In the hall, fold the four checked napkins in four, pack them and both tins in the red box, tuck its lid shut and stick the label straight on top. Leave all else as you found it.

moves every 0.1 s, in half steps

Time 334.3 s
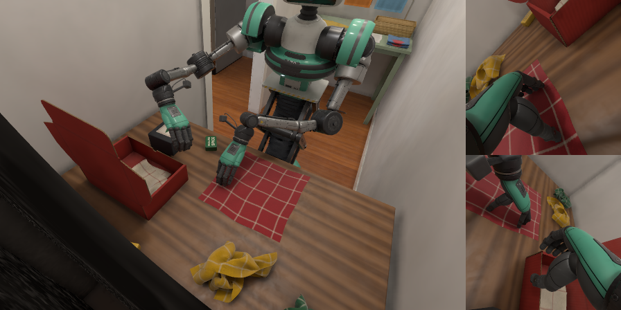C545 R459641404496599487567493426051t515513624i521580626m504580625r487581621l473583609e467613503 L500672398500600499557501582090t515506624i521402627m504401625r487401622l472406607e597636436

L500488500t500487500i500507499m500512500r500511500l500511502
L502480499t500488500i500508499m500512500r500512500l500505500
L500478500t500494500i500512500m500510500r500505500l500503500
R503500501 L503478498t500495500i500505500m500505500r500505500
R513502491502502499500 L518478480499512503500t500496500i500505500m500503500r500504500
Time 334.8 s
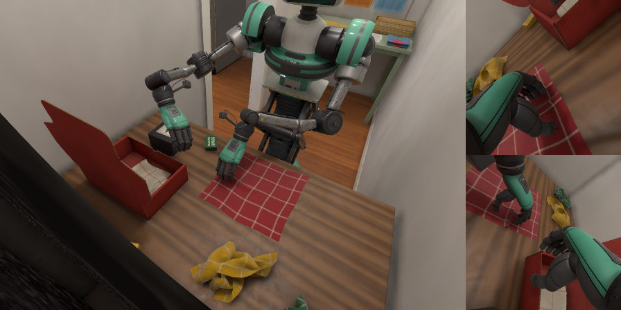C545 R459641404496599487567493426052t515513624i521580626m504580625r487581621l472583609e467613503 L500667398500600499557501582057t515490624i521417625m504418625r487416622l473417609e597636435

R526506482502504496500 L536476461499526503500t500488499i500506500m500503499e550492463
R535506476502504496500 L547476451499534503500t500499500i500502500m500501500e564482451
R536508475502504496500 L548474450499536503500t500501500e562480455
R535508476502506496500 L547474451499536503500e556482464
R534508479502506496500 L545474452498534504500e552482469
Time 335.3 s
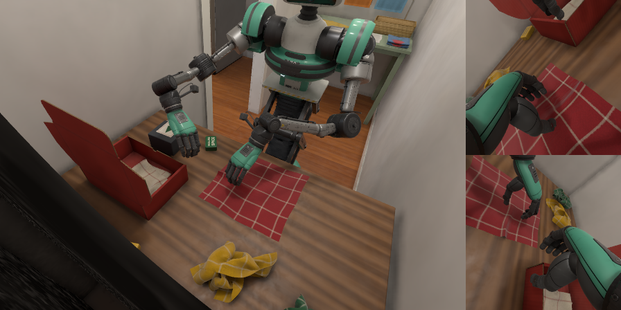C545 R467643398499599489563493423052t515513624i521580626m504580625r487581621l472583609e470614499 L511661386498600499578503563051t515486624i521420625m504419625r487419622l473417609e611632425

R531506479502504496500 L545474449498534504500t500501500
R533506477502504496500 L547476451499534503500
R535508476502506496500 L545476449499534503500
R535508476501506497500 L545476449499534503500
R533506477501504497500 L547476451498534504500
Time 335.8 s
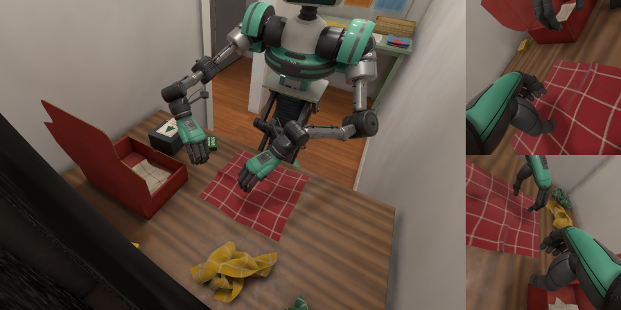C545 R476645392502600491559492420052t515513624i521580626m504580625r487581621l472583609e474615494 L523655373494600499593506535052t515487624i521419625m504419625r487419622l473417609e621626418

R534506479502504496500 L547474451498534504500
R534506479502504496500 L547476451498534501500
R531508479502504496500 L542478455498532501500
R518504488501504497500 L527486472499522503500
R507500495
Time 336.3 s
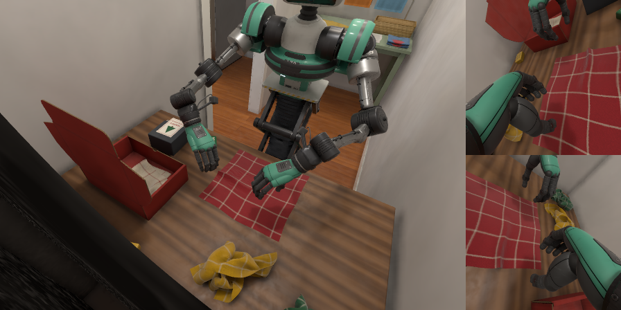C545 R484646387505600493556492418052t515513624i521580626m504580625r487581621l472583609e477615490 L533649361491600499599509508052t515487624i521419625m504419625r487419622l473417609e624620414

hold
hold
hold
B499500500
B491500500
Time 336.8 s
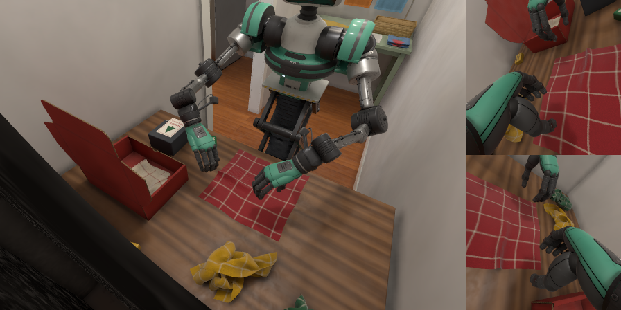C545 R484646387505600493556491418052t515513624i521580626m504580625r487581621l472583609e477616490 L533649361491600499599509508052t515487624i521419625m504419625r487419622l473417609e624620414

B477499499
B462497499
B451496499
B445496499
B445497498
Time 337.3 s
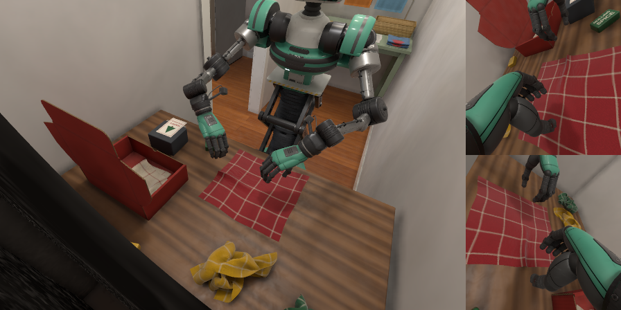C545 R493646406505600493556491417052t515513624i521580626m504580625r487581621l472583609e486615509 L542649380491600499599509507052t515487624i521419625m504419625r487419622l473417609e633620432

B451497499
B462497499
B476498499
hold
hold
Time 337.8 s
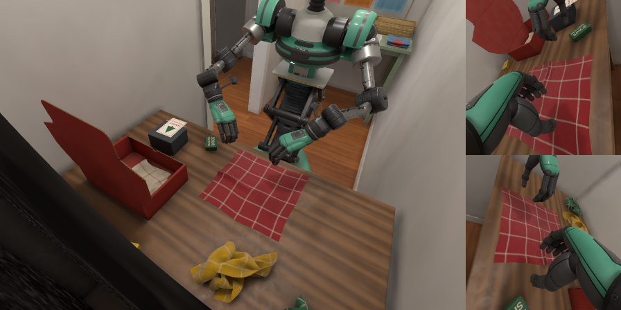C545 R500646422504600492555491417052t515513624i521580626m504580625r487581621l472583609e494616524 L549649396491600499599509507052t515487624i521419625m504419625r487419622l473417609e640620447

hold
hold
hold
hold
hold
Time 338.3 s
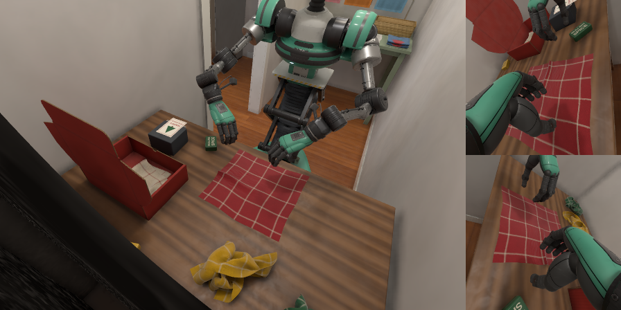C545 R500646422505600493555491417052t515513624i521580626m504580625r487581621l472583609e494616524 L549649395491600499599509507052t515487624i521419625m504419625r487419622l473417609e640620447

hold
hold
hold
R521510502501498502500 L515508504499506498500
R540522502504496502500 L529518504499512496500
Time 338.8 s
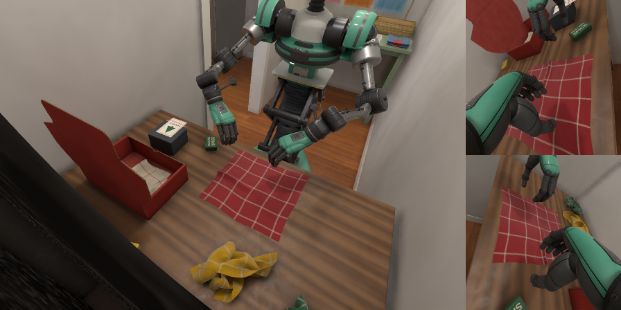C545 R501647421504600493556492417052t515513624i521580626m504580625r487581621l472583609e494616524 L550650395491600499599509505052t515487624i521419625m504419625r487419622l473417609e641620447

R550530499504496502500 L537524504500516493500
R549530498505496504500 L537522504501516494500
R550530499505496504500 L535522505501514494500
R549528500504496502500 L535522505500514493500
R549528500504496502500 L535522505498516494500
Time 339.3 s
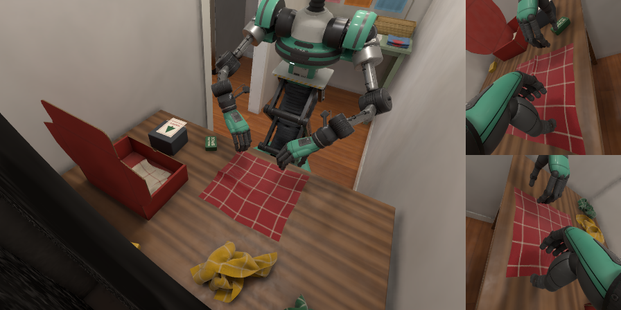C545 R514655421502600498559497419052t515513624i521580626m504580625r487581621l472583609e498620523 L559656396497600500600503492052t515487624i521419625m504419625r487419622l473417609e645621447

R546528500504496502500 L532520505499514496500
R529518500 L521514502501508497500
L508504502
hold
hold
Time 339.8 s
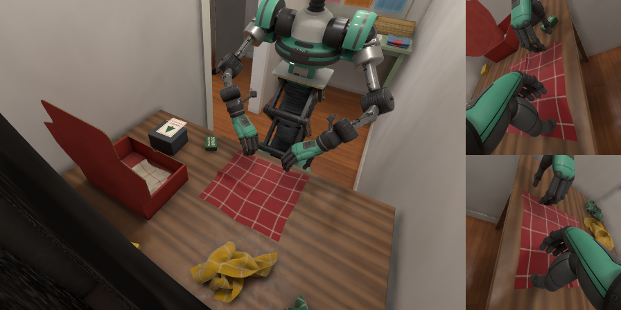C545 R520659421501600499560499420052t515513624i521580626m504580625r487581621l472583609e501621522 L564659397499600500599501485052t515487624i521419625m504419625r487419622l473417609e647621448

hold
hold
R500512500 L502512499
R500524500 L504526499
R501532502 L507532500
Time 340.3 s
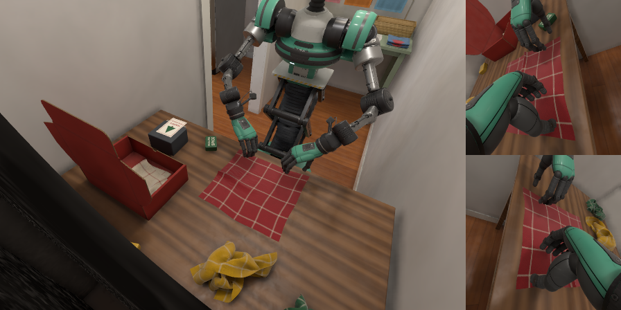C545 R520662421501600499560499420052t515513624i521580626m504580625r487581621l472583609e501622522 L565663397499600500599501485052t515487624i521419625m504419625r487419622l473417609e647621448

R501532502 L507530500
R501532502 L507530500
R501528502 L506530498499500498500
R500522500 L504524499
R500518500 L501516502
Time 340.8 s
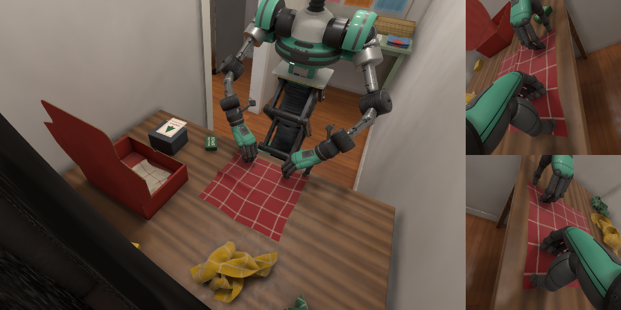C545 R520670421501600499560499420052t515513624i521580626m504580625r487581621l472583609e503624523 L566670397500600500599500485052t515487624i521419625m504419625r487419622l473417609e647623450

R500514500 L500514500
R501512502 L500512500
L500508500
hold
R500506500
hold
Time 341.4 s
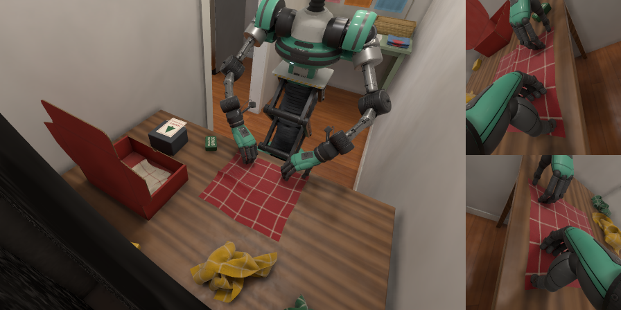C545 R521671422501600499560499420052t514513624i521580626m504580625r487581621l472583609e503625523 L566672397500600500599500485052t515487624i521419625m504420625r487419622l473417609e647624450

Rt501503500i500497500m500497500r500497500l500498500 Lt500497500i500503500m500503500r500503500l500502500
R501504497t501505500i500494500m500495500r500495500l500496500 L497504499t500495500i500505500m500505500r500505500l500504500
R504504495m500495500l500496500 L493504500i500505500m500505500r500505500l500504500
R505504494t500505500i500494499m500495500r500495500l500496500 L491504501t500495500i500505500m500505500r500505500l500504500
R505504494t500505500i500493499m500495500r500495500l500496500 L493504500t500496500i500505500m500505500r500505500l500504500
R504504492m500495500r500495500l500496500 L493504500t500496500i500505500m500505500r500506500l500505500
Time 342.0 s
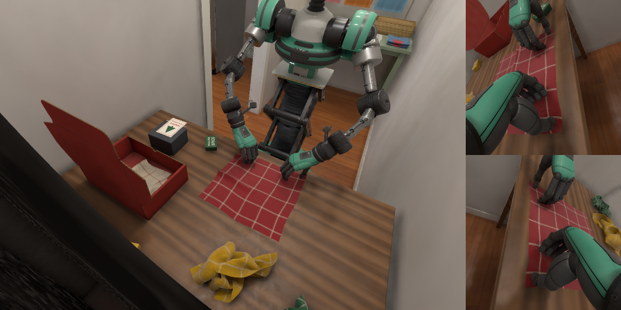C545 R522671420501600499560499420041t515516624i521572625m504572625r487573621l472577609e504624522 L564672397500600500599500485041t515482624i521426625m504427625r487427622l473423609e646624450

R504504492t500505500i500496500m500495500r500495500l500496500 L491504501t500496500i500505500m500505500r500506500l500505500
R504504492t500505500i500496500m500495500r500495500l500495500 L491504501t500496500i500505500m500505500r500506500l500505500
R507504493t500505500m500495500r500495500l500495500 L491504501t501495500i500505500m500505500r500506500l500505500
R507504493t501506500i500496500m500495500r500495500l500495500 L491506501t501495500i500505500m500505500r500506500l500505500
R505504494t501506500i500496500m500495500r500495500l500495500 L491506501t500495500i500505500m500505500r500506500l500505500
